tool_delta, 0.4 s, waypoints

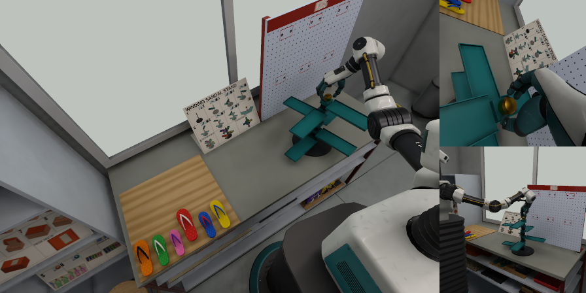R 417 686 770, 0 100 0, -100 0 9, 39, tips 15 20 124, 24 73 125, 6 74 125, -10 41 66, -21 40 60. Base. Camera 1025, -10 79 60, 99 12 0

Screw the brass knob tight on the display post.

R501500499500500491501t500500500i500500500m500500500r500500500l500500500 B500500500
